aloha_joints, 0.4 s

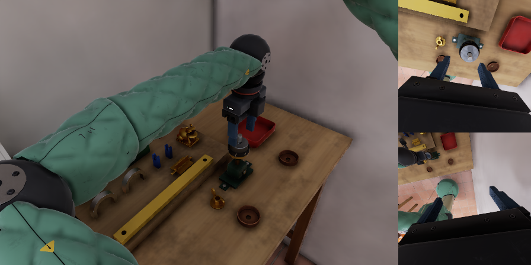R joints 127 -19 69 95 48 115 88, 504 -543 680, 0 0 -100, 0 -100 0, 110. L joints 98 5 -93 96 -82 87 -91, 649 -248 173, -1 1 -100, -3 -100 -1, 66. Torso joints 585. Camera 352 269 668, 50 -59 -64, -77 -64 -2
[1.714, 0.087, -1.622, 1.676, -1.437, 1.522, -1.586, 0.60, 2.220, -0.336, 1.202, 1.656, 0.843, 2.007, 1.534, 1.00, 0.585]

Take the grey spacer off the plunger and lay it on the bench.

[1.676, 0.065, -1.654, 1.645, -1.484, 1.488, -1.595, 0.60, 2.220, -0.337, 1.202, 1.657, 0.842, 2.008, 1.533, 1.00, 0.585]
